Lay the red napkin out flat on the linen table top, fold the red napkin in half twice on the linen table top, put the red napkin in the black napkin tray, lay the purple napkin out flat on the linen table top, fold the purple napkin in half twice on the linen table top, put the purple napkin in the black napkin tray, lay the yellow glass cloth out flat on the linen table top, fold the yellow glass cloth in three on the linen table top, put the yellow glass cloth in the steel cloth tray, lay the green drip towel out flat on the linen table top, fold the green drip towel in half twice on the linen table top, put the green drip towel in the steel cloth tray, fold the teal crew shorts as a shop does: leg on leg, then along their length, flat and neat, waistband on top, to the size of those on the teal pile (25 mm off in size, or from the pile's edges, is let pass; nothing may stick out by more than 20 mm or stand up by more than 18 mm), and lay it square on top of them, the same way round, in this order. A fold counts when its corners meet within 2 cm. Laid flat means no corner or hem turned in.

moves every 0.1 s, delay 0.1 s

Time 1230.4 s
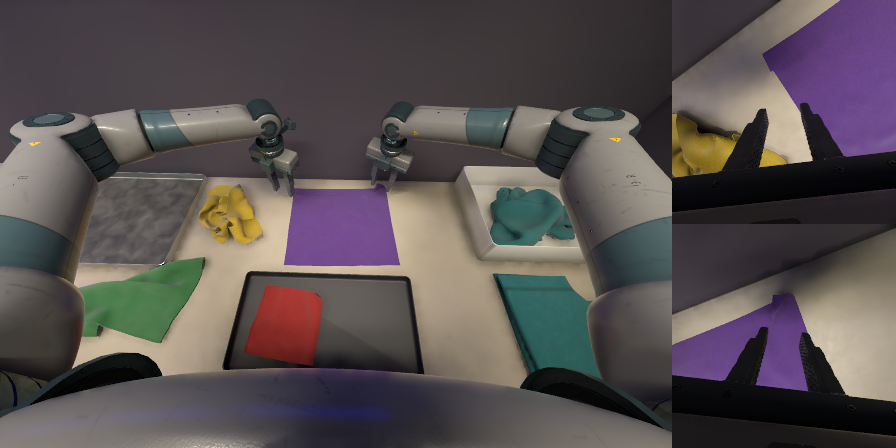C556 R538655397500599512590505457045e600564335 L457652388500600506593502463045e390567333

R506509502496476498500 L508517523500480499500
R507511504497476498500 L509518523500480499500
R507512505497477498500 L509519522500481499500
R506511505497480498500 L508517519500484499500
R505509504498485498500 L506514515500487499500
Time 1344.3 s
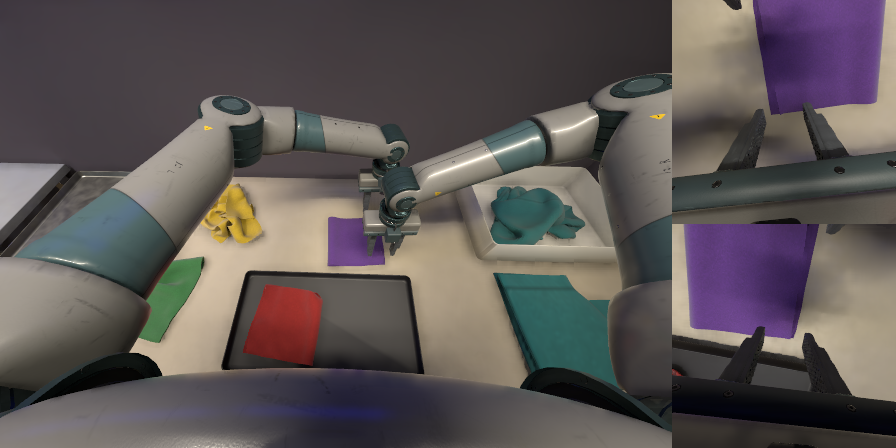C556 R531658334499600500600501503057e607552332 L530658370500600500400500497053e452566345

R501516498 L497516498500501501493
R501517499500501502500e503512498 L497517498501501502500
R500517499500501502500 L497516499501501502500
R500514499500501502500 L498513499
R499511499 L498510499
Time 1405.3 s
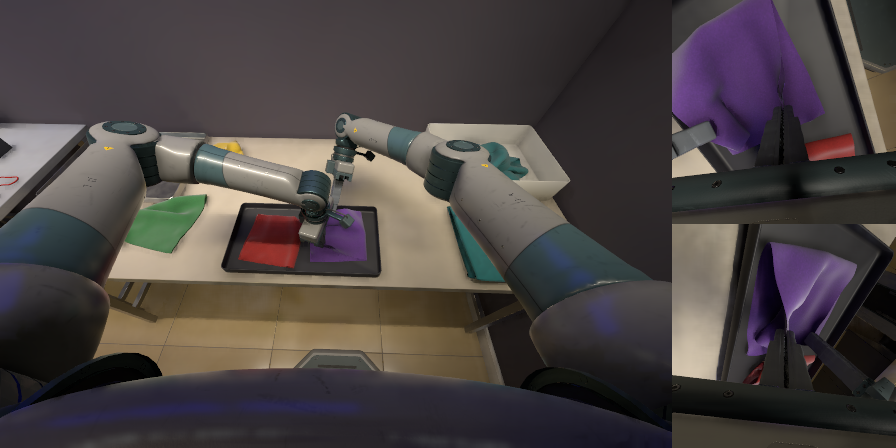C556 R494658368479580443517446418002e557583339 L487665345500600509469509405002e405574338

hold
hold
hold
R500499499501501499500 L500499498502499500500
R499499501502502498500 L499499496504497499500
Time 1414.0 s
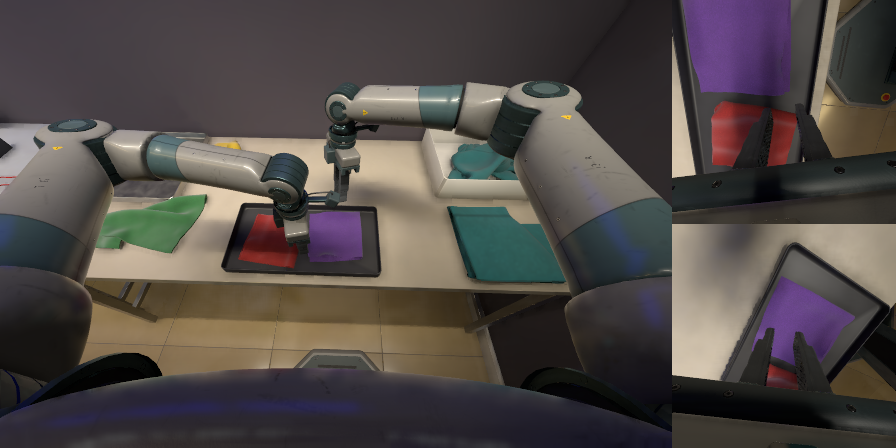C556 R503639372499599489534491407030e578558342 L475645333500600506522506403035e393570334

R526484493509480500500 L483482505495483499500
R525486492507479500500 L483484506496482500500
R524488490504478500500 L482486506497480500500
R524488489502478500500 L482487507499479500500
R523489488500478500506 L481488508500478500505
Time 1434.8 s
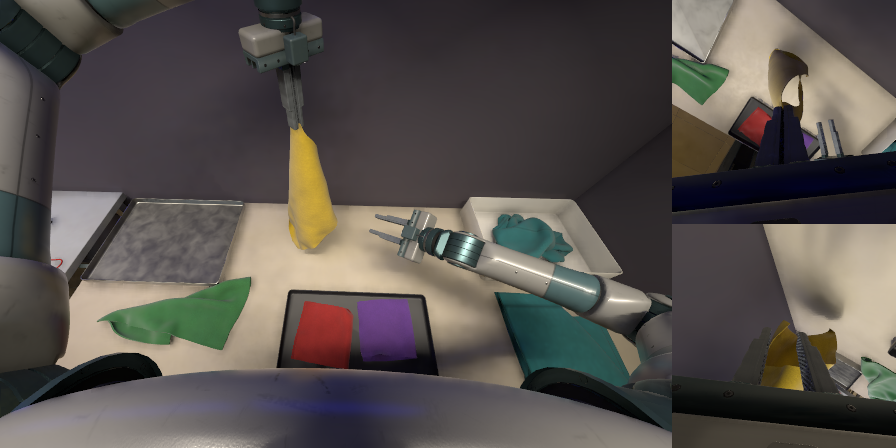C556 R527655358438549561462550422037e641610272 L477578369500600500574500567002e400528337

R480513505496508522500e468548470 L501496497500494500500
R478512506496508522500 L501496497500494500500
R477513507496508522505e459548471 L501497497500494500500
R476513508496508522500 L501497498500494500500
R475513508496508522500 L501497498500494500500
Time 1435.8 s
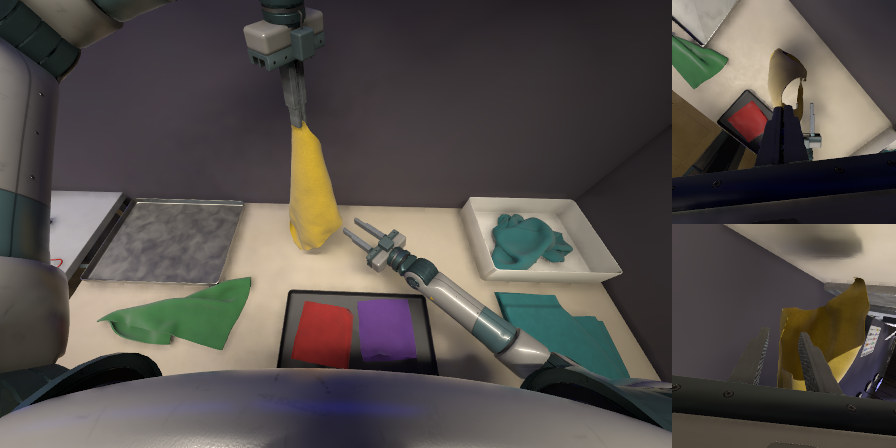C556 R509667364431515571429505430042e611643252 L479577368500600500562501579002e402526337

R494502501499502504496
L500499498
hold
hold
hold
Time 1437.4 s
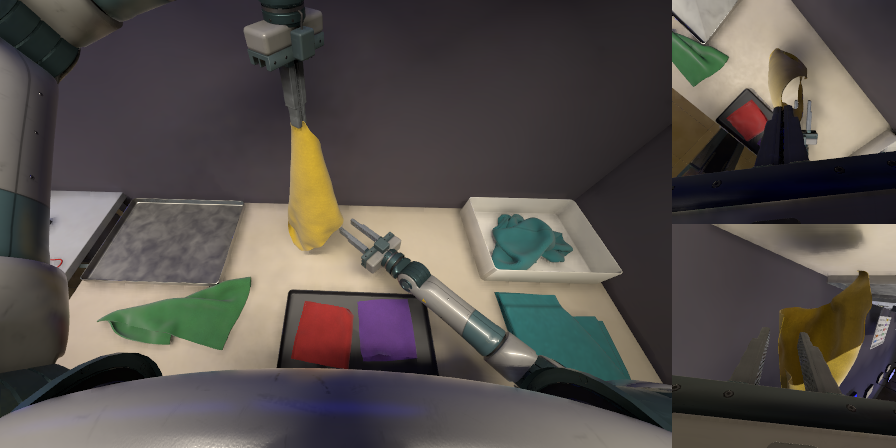C556 R507668365432513573427500432040e606646251 L479577368500600500560500580002e402526337

hold
hold
hold
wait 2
R495500504
R490500510498501499503
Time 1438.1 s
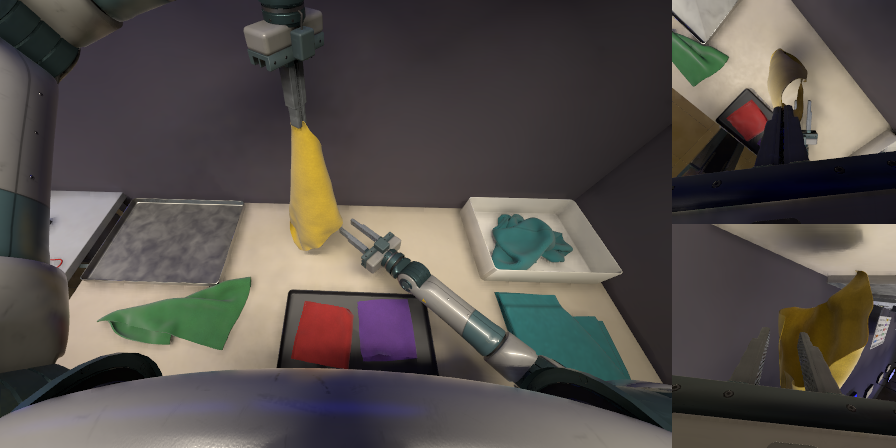C556 R507668365432513573427500432040e606646251 L479577368500600500560501580002e402526337

R482501518497502497500e467513508
R476502524495502496496e453518508
R472503528495502495500 Le501498500
R472504529495502495500
R474505529
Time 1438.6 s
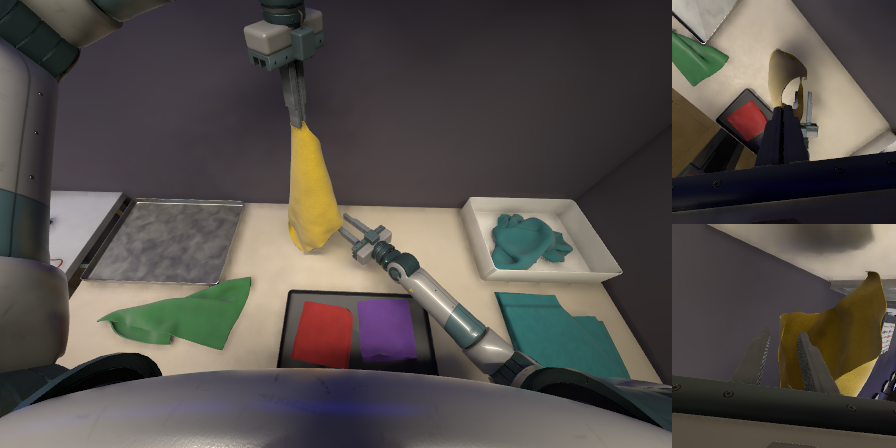C556 R500669372434518573426499433038e594651254 L479577368499600500560501580002e402526337

R476506527
R481506522499501499500
R485505517499501500503
hold
R496501504500500500495
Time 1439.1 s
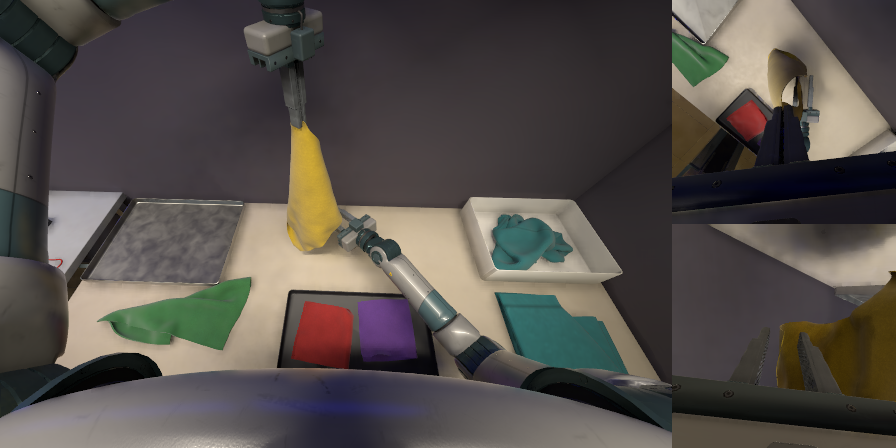C556 R490671383436522574425500434041e580653262 L479577368500600500560500580002e402525336

hold
hold
hold
hold
hold
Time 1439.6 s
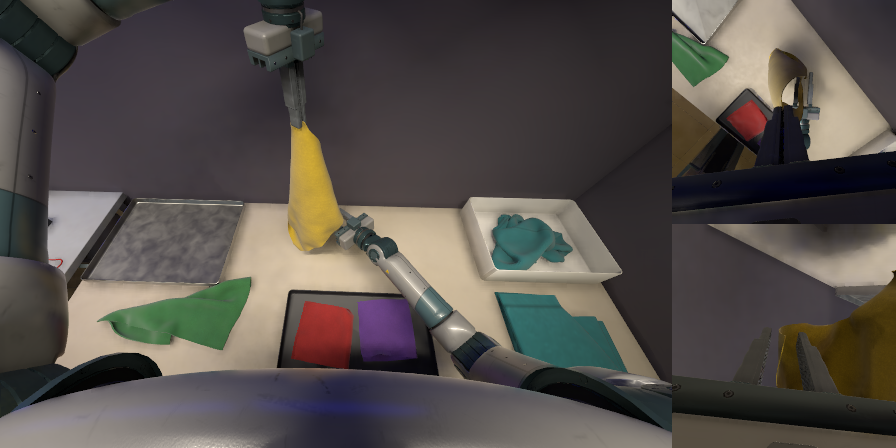C556 R489672384436522573425500434036e579653264 L479577368500600500560500580002e402525336

hold
hold
hold
hold
hold
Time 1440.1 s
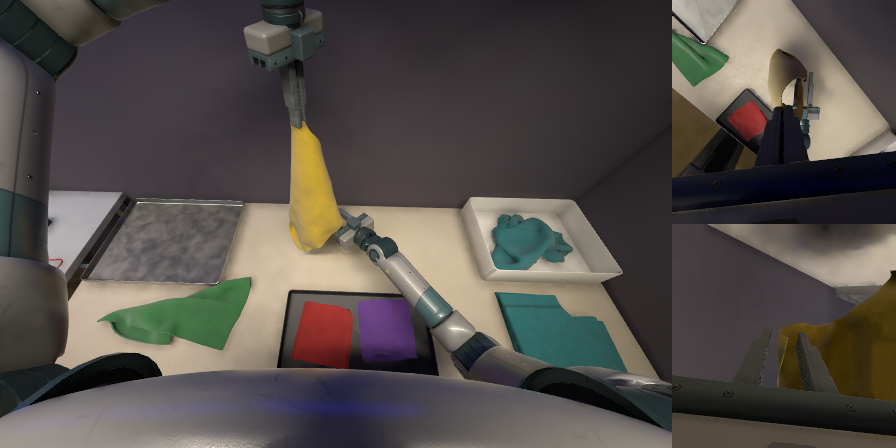C556 R489672384436522573425500434036e579653264 L479577368500600500560500580002e402525336

hold
hold
R500498499500500500493
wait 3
R500499499500500500493
hold
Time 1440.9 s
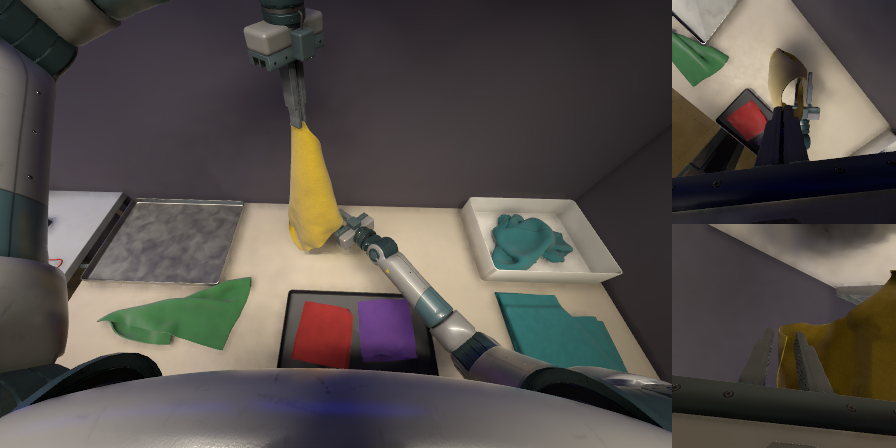C556 R489672385436522573425500434029e579653263 L479577368500600500560500580002e402525336

R500500499500500500493
R500499499
R500498498500500500494
R500499498
R500499498500500500495
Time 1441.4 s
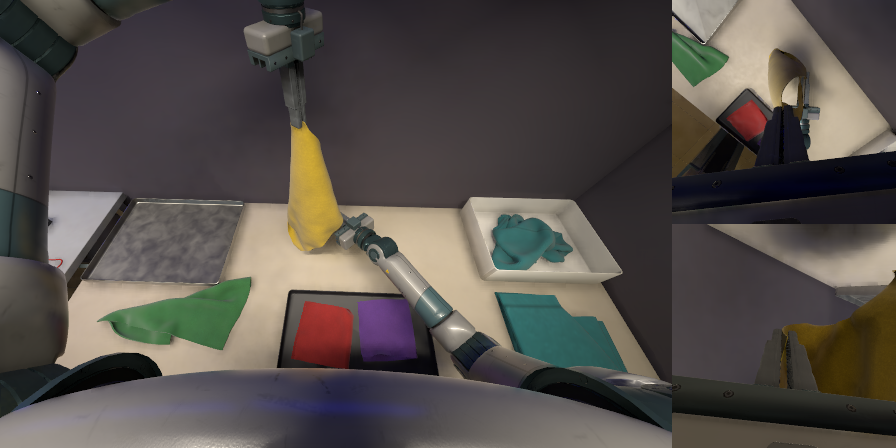C556 R489672385436523573425500434009e579653263 L479577368500600500560500580002e402525336

R500499499
hold
hold
hold
hold
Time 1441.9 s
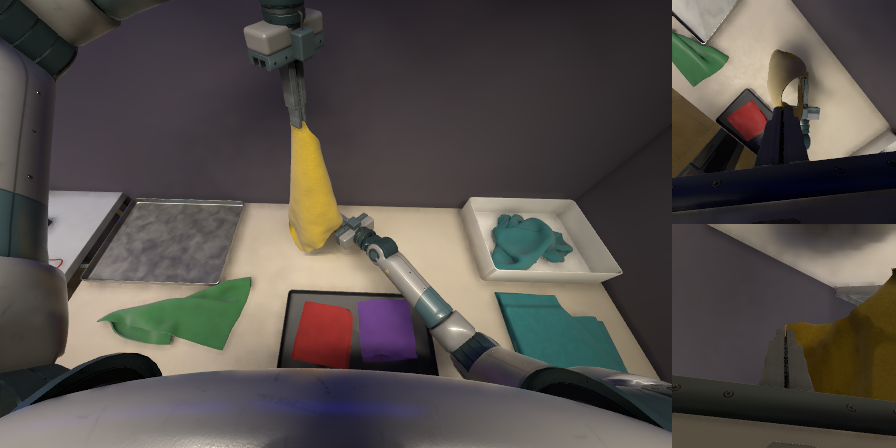C556 R489672384436523573425500434002e579653263 L479577368500600500560500580002e402525336

hold
hold
hold
hold
hold
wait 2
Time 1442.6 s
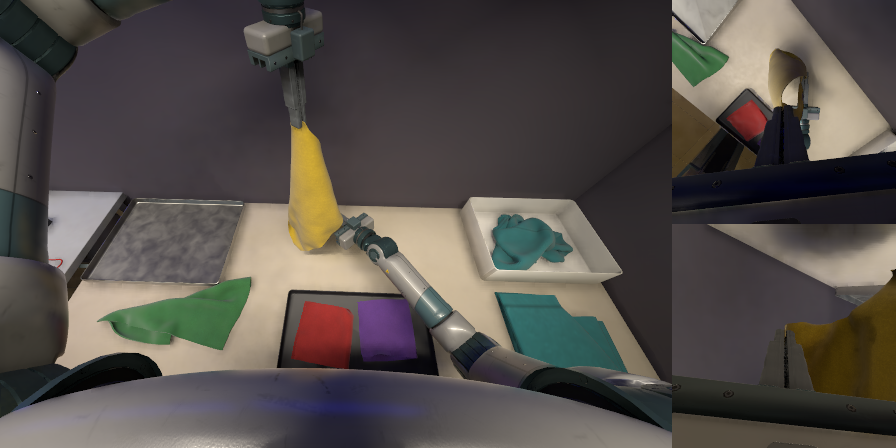C556 R489672384436523573425500434002e579653263 L479577368500600500560500580002e402525336

hold
R504496498500499499500 L499499499500504500500
R509493497498497498500 L498500500500508500500
R516490496497495496500 L496501501500514500500
R522488495495493495500 L495501502500518500500
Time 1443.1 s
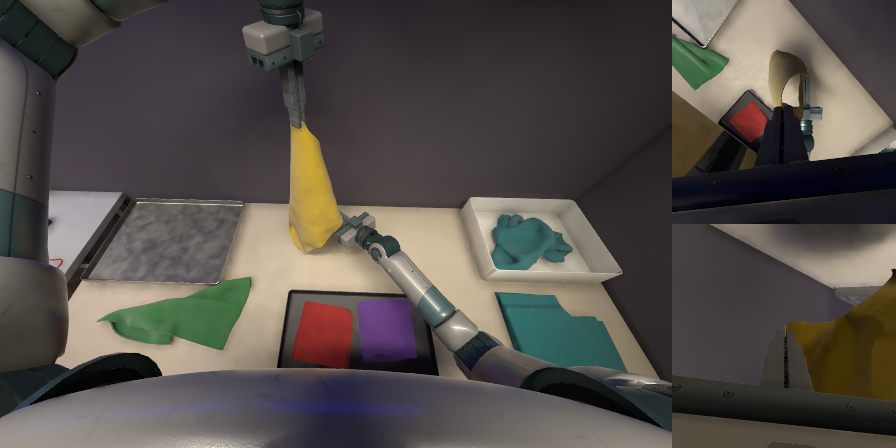C556 R491671384435524572426500433002e581653264 L478577368500600500565501576002e402526336

R525487494495491494500e549477526 L494502503500521500500
R525485494494490494500 L494503503500522500500
R525484494494490494500 L493504503500523500500
R524484494494490494500 L492504502500523500500
R524484494494490493500 L491504502500523500500
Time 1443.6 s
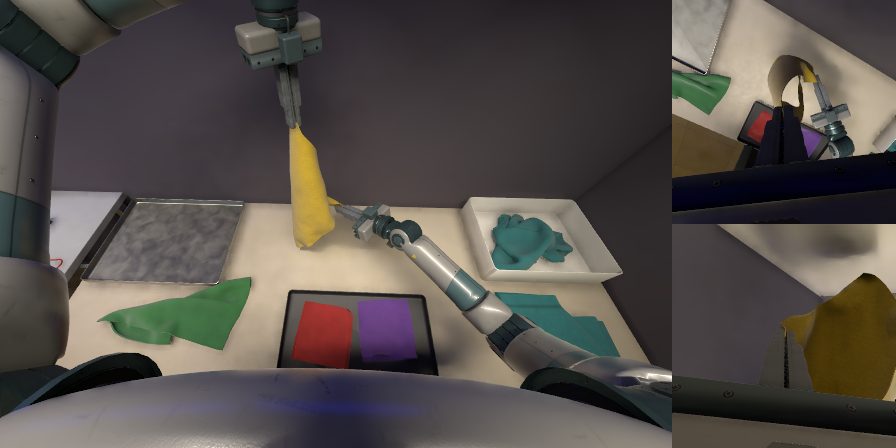C556 R501665382430535562434500425002e598645272 L476578370500600500585501553002e400528336

R523484494494490492500 L491504502500523500500
R523484495494491491500 L490505503500523500500
R522484496494491491500 L490507503500523500500
R521483496494491490500 L490508503500523500500e494507499
R521483496493491490500 L490509502500523500500
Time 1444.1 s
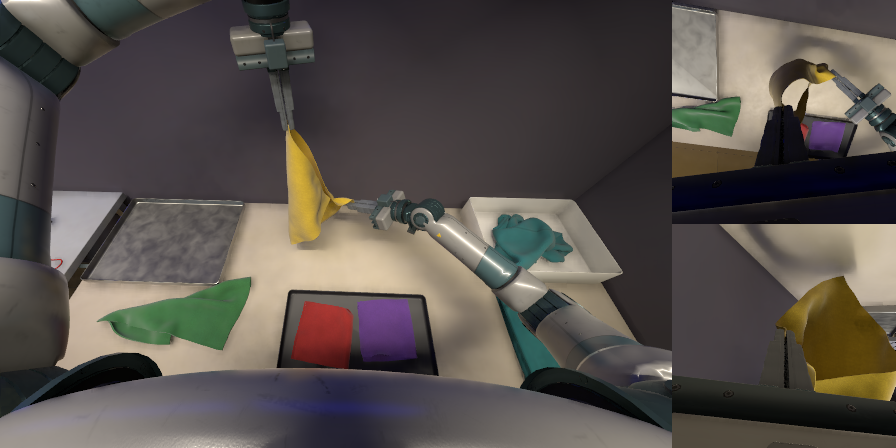C556 R510659381427548549444501417002e613632281 L472581371500600499597500523002e397532336

R521482496493491490500 L490509502500523500500
R521482496493491490500 L489510502501523500500
R520482497494491489500 L489510502501523500500
R519481497494491489500 L490510502500523500500
R519481497495491489500 L490510502500523500500
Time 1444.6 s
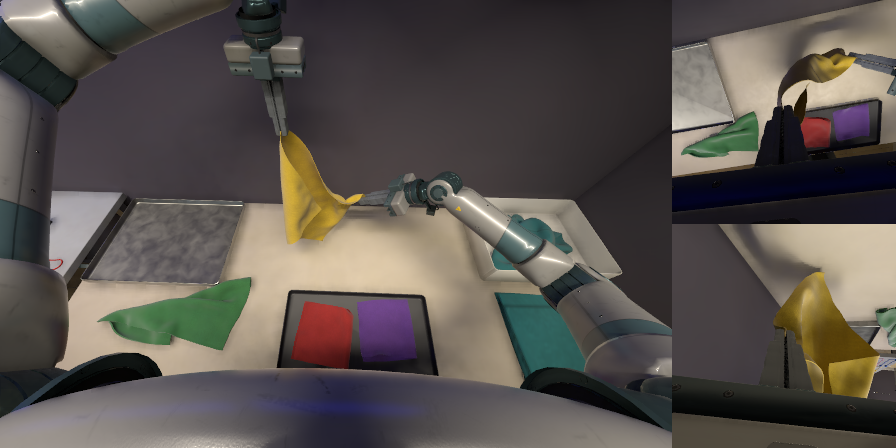C556 R519653380430563535455500411002e621620291 L468586373500600500599500490002e394535335

R519481497495492488500 L490511502500523500500
R520480497495493488500 L490512502500523500500
R519479497495493487500 L491513501500523500500
R519478496496493487500 L491513501500523500500
R519478497496493487500 L491514501500523500500
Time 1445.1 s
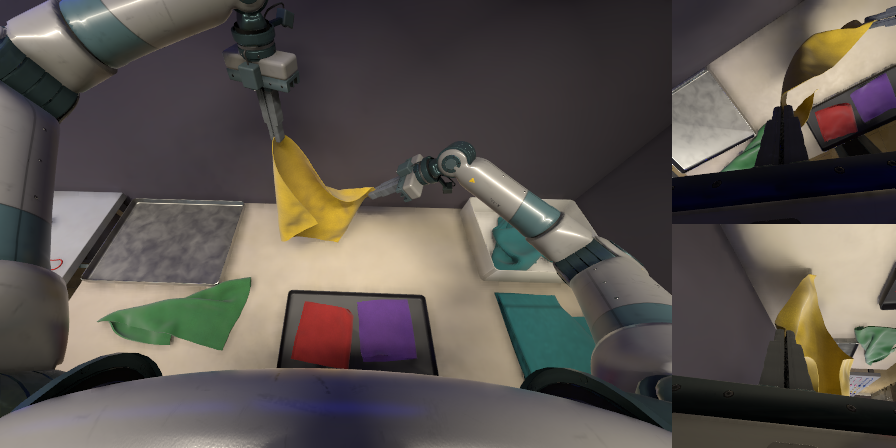C556 R528644379440577522466501406002e624606301 L464591374500600500589500455002e390541334

R518478497496493487500 L491514502500523500500
R517478497495493487500 L491514502500523500500
R515478497495493487500 L491514502500523500500e495508498
R514478496495493487500 L491515502501523500500
R512479496496493487500 L492514502501523500500
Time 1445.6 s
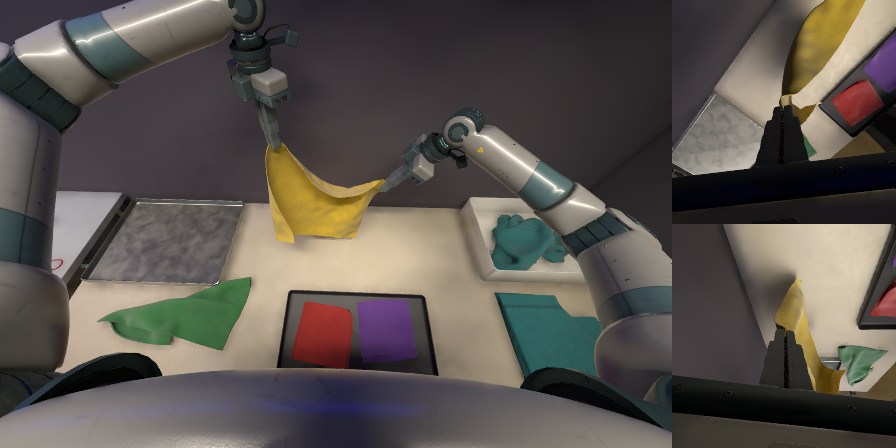C556 R535636378454588512475500403002e623595309 L460598375500600500570500428002e388545333

R511479496497493487500 L492514501500523500500
R509478497498494487500 L492513501500523500500
R509478496498494487500 L492513502500523500500
R508478496498494487500 L492513502500523500500
R508478495498494487500 L492513502500523500500
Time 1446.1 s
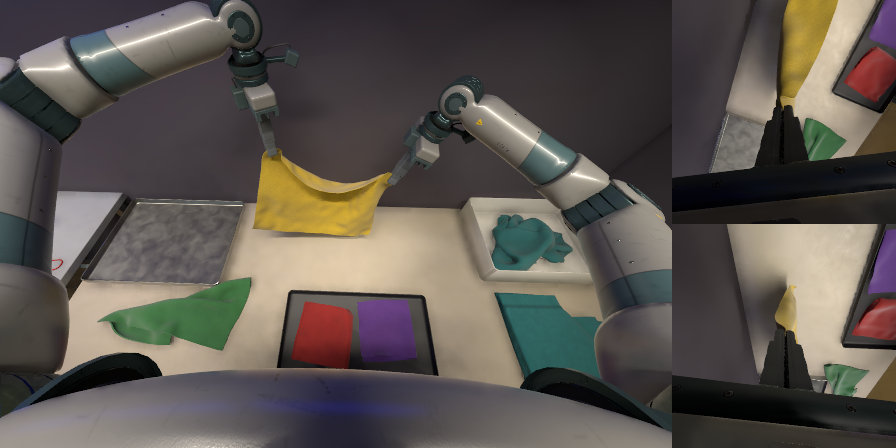C556 R539628377468594506484501401002e621588316 L457603376500600500545500411002e386548332

R508478495498494487500 L493513501500523500500
R507478495499494487500 L493513501501523500500
R506479495499494487500e487471518 L493513501501523500500
R505479495499495488500e489466517 L493513502501523500500
R504482496498496489500e491466515 L494511501500519500500
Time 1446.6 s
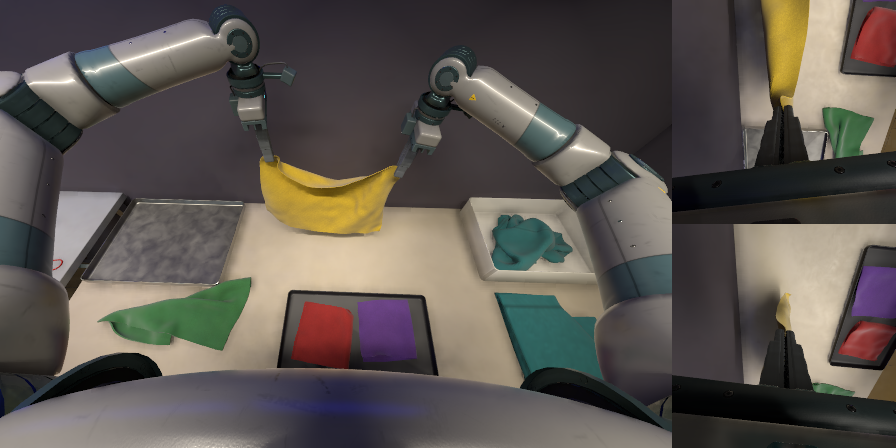C556 R542620376485599502492501400002e616578323 L454609377500600500513500401002e384551331

R503486496498497492500 L496509501500515500500e500504500
R502491497499498495500 L498505500500509500500
hold
R502498498500499499500
hold
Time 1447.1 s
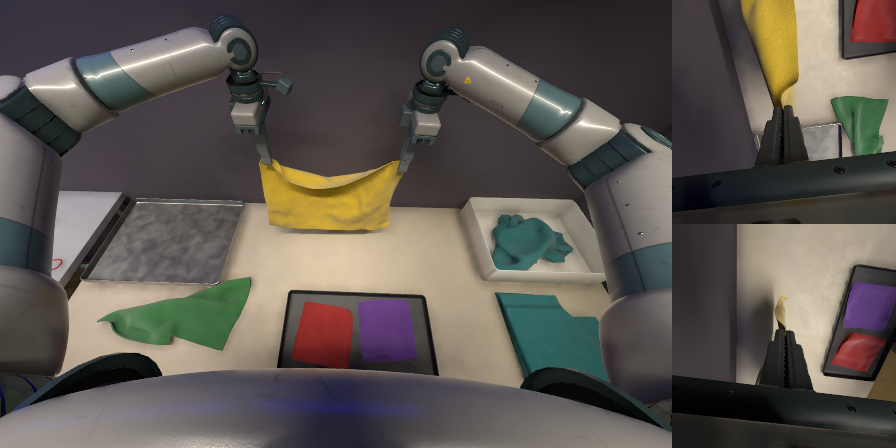C556 R543615375494600500496500400002e614568327 L453612378500600500497500400002e383552330

hold
hold
hold
hold
hold
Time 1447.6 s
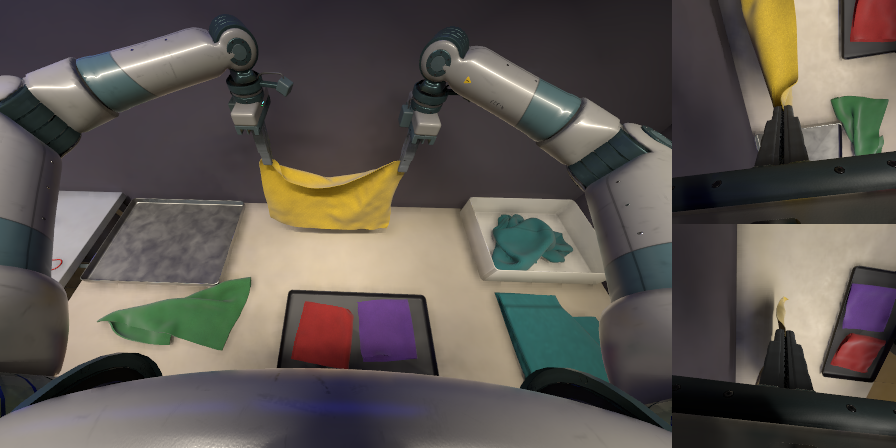C556 R543615375495600500496500400002e614568327 L453612378500600500497500400002e383552330

hold
hold
hold
hold
hold
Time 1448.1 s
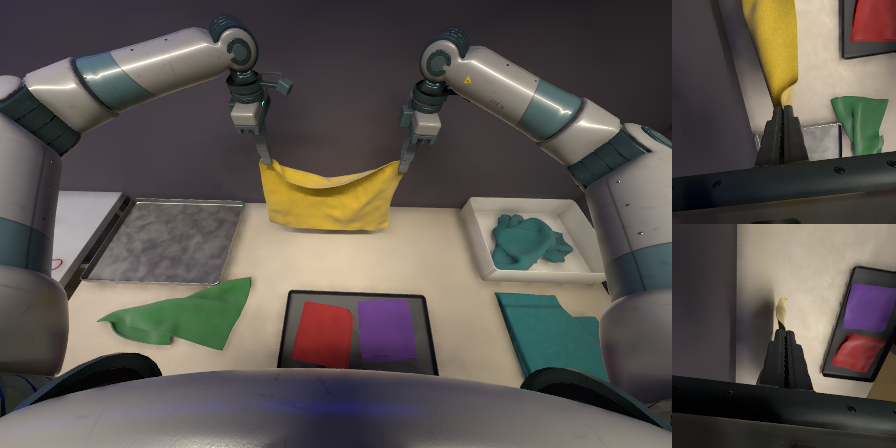C556 R543615375495600500496500400002e614568327 L453612378500600500497500400002e383552330

hold
hold
hold
hold
hold
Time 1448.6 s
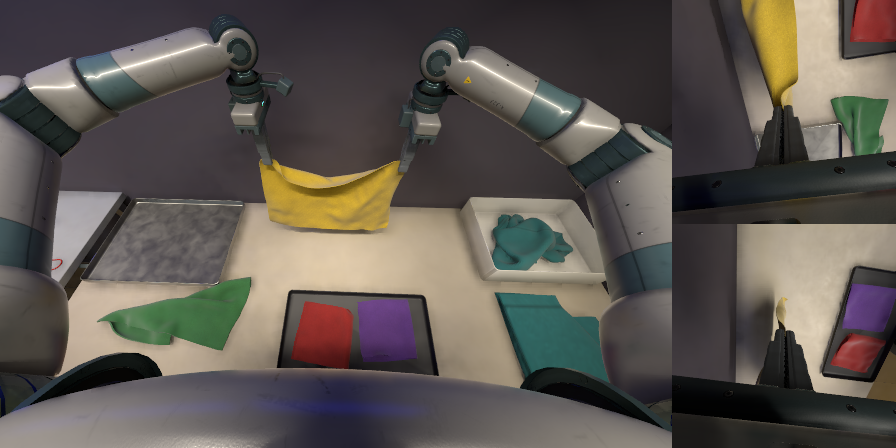C556 R543615375495600500496500400002e614568327 L453612378500600500497500400002e383552330

hold
hold
R500497503501500500500 L499498503501500497500
R500496508503500499500 L498497508503500494500
R500494515505500499500 L496496516505499489500
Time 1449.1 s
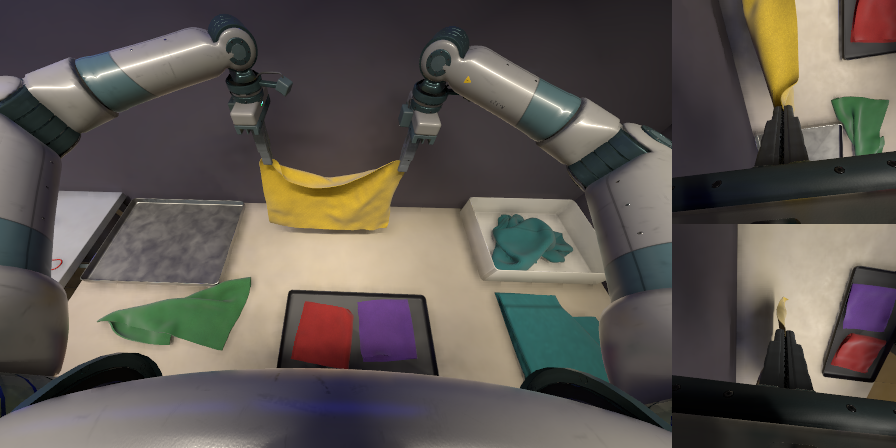C556 R543615376495600501496500400002e614568327 L453612379501600501497501400002e383552330

R500493520507500498500 L494495521506498485500
R500492524508500498500 L493494524507498482500
R500492525509500498500 L493494525508498481500
R501492526509500498500 L493493526508498481500
R501491526509500498500 L493492526508498482500
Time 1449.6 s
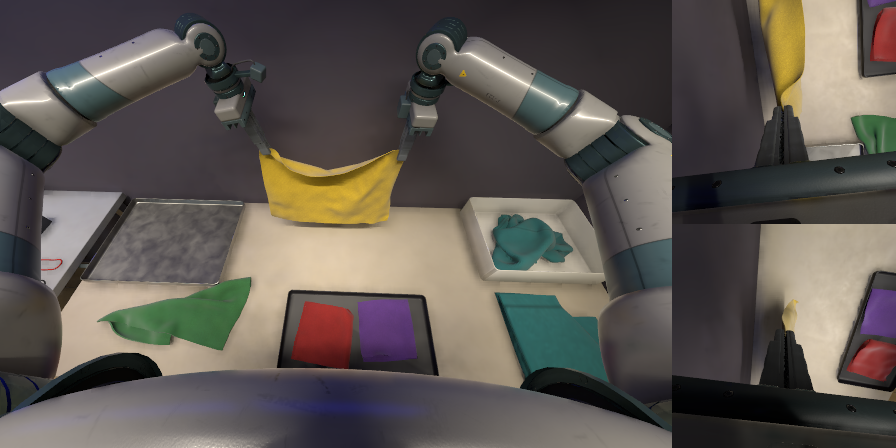C556 R543612385497599510496510401002e612565328 L451610388523597509500510400002e375556324

R502491526509501498500 L494492527508498482500
R502491525509501498500 L494492526508497482500
R502493521508500498500 L494493522507497484500
R501494516506500498500 L495494517506498487500
R501495510504500499500 L497495510
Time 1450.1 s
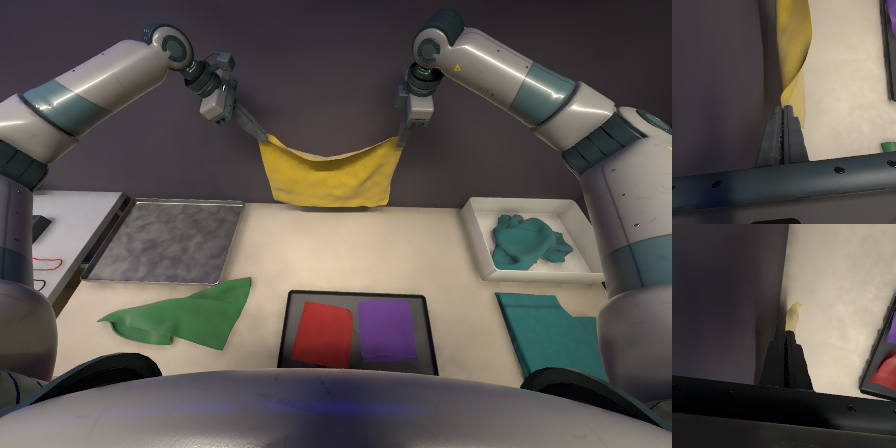C556 R544609395500598522496522402002e610563330 L448608399545587520507519402002e368563318

R501497504 Le499501499
hold
hold
L501499498
hold
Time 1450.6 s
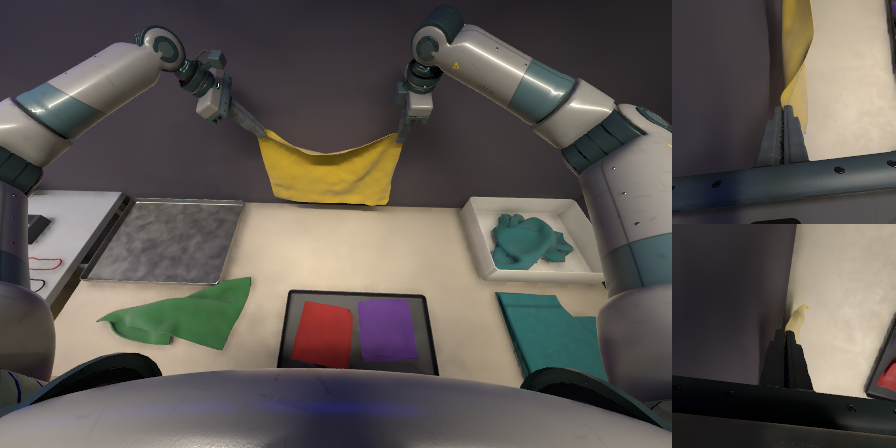C556 R544608397501597524496524403002e609562330 L447606401549584522508521403002e366563316

hold
hold
hold
L502499498
hold
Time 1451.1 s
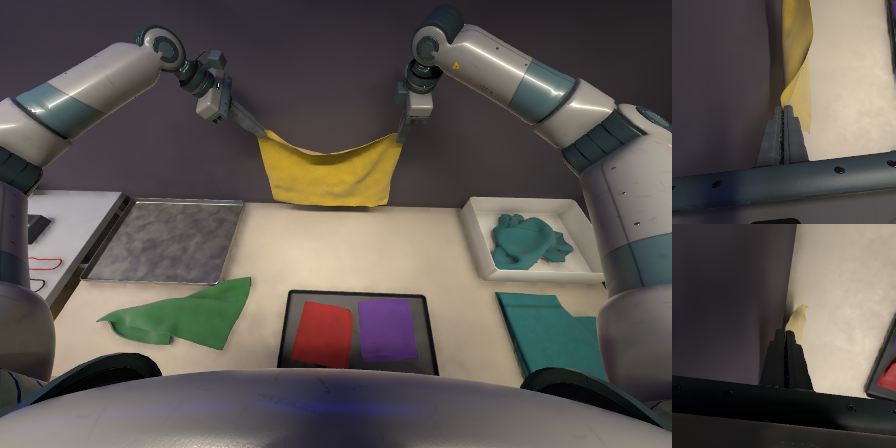C556 R544608397501597524496524403002e609562330 L447606401549584522508521402002e366563316

hold
hold
hold
hold
R501504499e498502501 L501503499e503505502
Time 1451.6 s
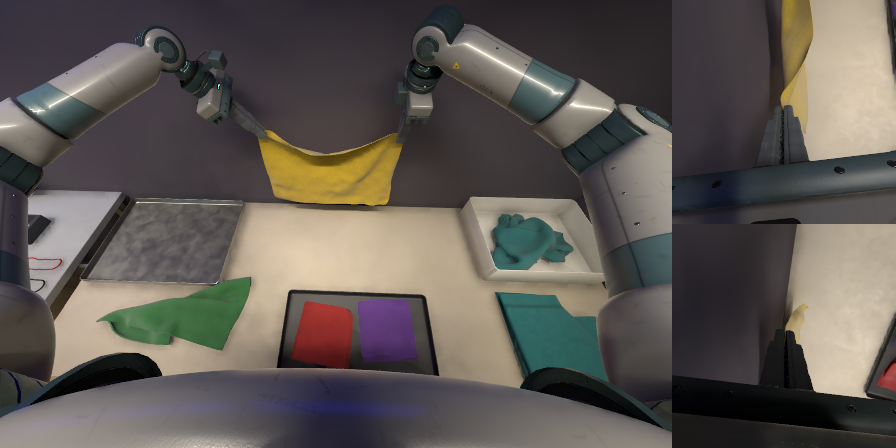C556 R544608397501597524496524403002e609562330 L447607401549584522508521402002e366563316

R501511499e498509501 L501511499e503513502
R501520499e498518501 L501520499e503521502
R501529499e498527501 L501529499e502527502
R500530499e498530501 L500530499e502530502
R500530498e498531501 L500530499e502531502
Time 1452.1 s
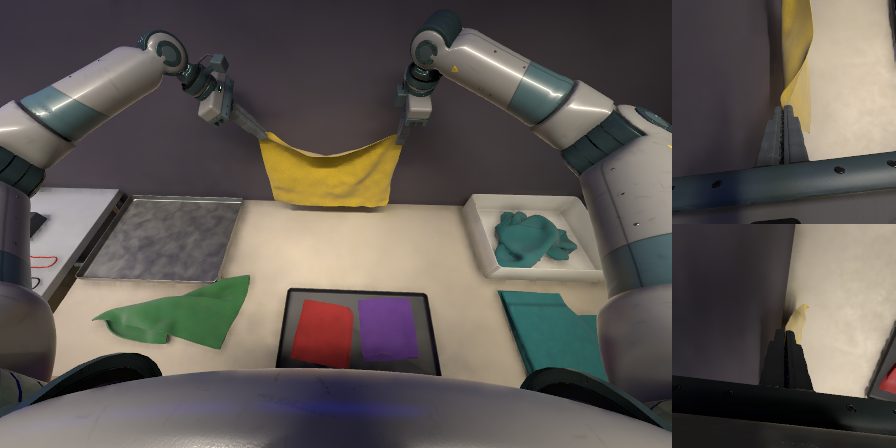C556 R544610398501597524496524403002e609561330 L447608401549584522508521402002e366563316

R500528498e498530501 L500528498e502531502
R501528498e498530501 L501528498e502531502
R501529498e498531501 L501528498e503531502
R501528499e498529501 L501527499e503529502
R501526499e497528501 L501525499e503528502
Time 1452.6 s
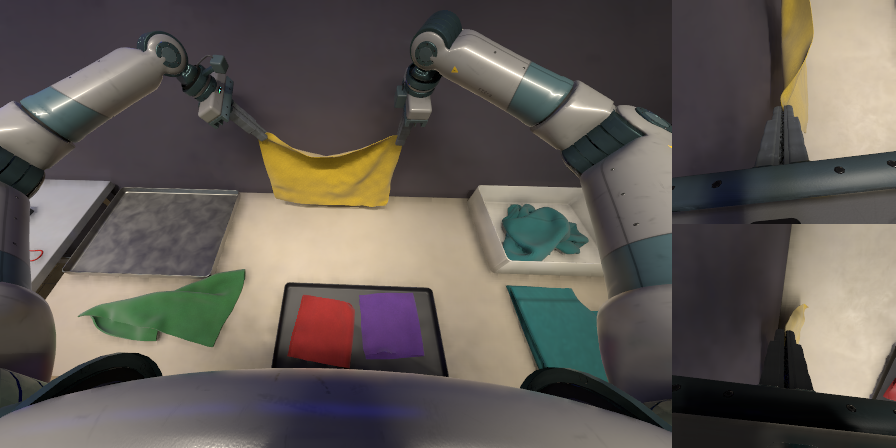C556 R544610397501597524496524403002e609561330 L447608401549584522508521403002e366563316

R501523499e497524501 L501522499e502525502
R500519498e497523502 L501519499e502523503
R500513498e497518502 L501513498e502518503
hold
hold
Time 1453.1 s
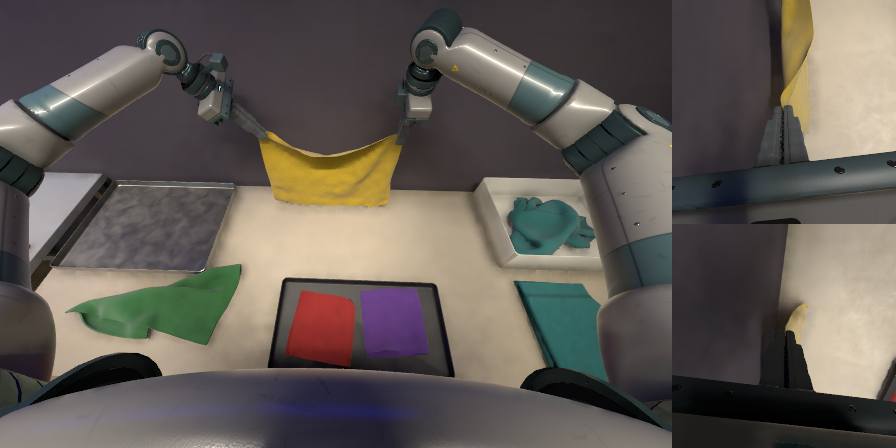C556 R544609397501597524496524403002e609561330 L447607401549584522508521402002e366563316

hold
hold
hold
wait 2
R501499499
hold
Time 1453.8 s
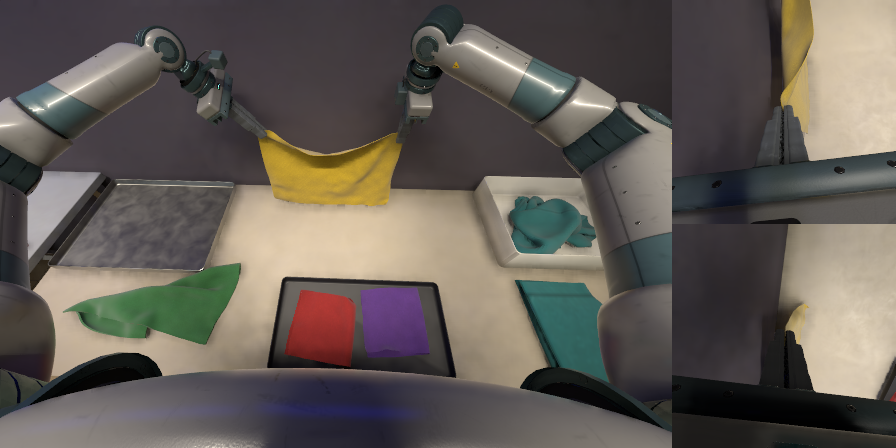C556 R544608397501597524496524403002e609561331 L447607401549584522508521402002e366563316

hold
R501499504502500500500 L500498504502499500500
R502498509505500500500 L500498510505497500500
R503498517508500499500 L501499518508496499500
R504498523511500499500 L501499523510494499500
R504498527513500499500 L501499527511494499500
R503497528514500500500 L500499528511493500500
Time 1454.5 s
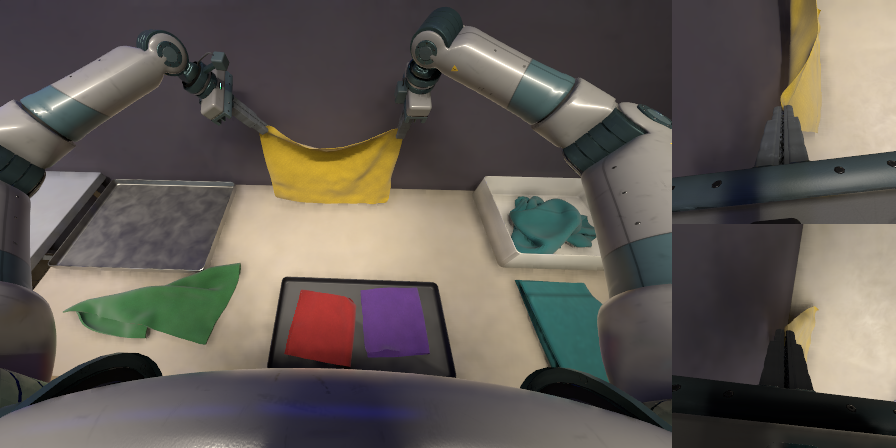C556 R544608404502595533496533406002e609561330 L447606407548582531513528405002e366564316

R503497524512500500500 L500499524510494500500
R503497518509499500500 L499499518508495500500
R502498511506499500500 L499498511506497500500
L500498505
R501499501502500500500
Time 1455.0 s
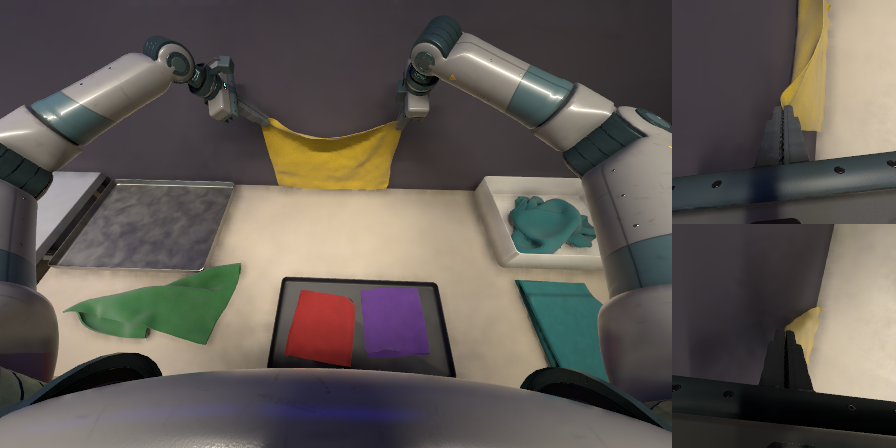C556 R545607412501589545497545411002e610563330 L447606416546577544519539410002e367566317

hold
hold
hold
hold
R501502497 L501502497
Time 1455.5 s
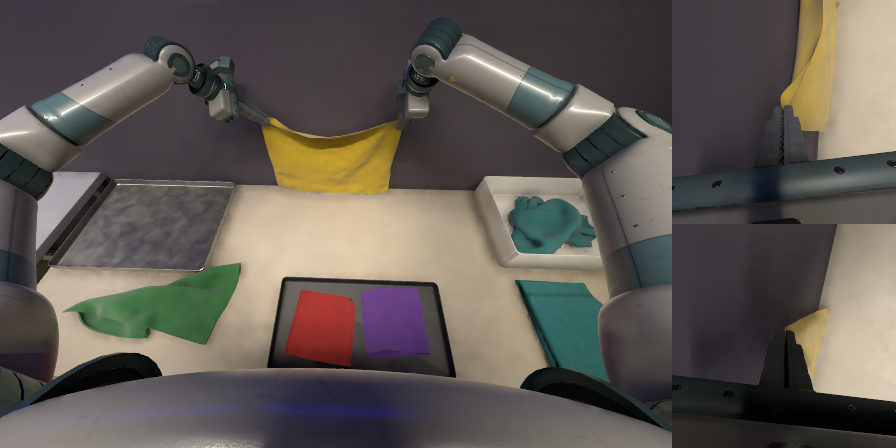C556 R545607413502589546497546411002e610563330 L447606416546577544520540410002e367566317

R501506495 L500506496
R501511492 L500510493
R500514489 L500513489
R500515484499500500500 L501515484500502500500
R500515479 L501515479500503500500
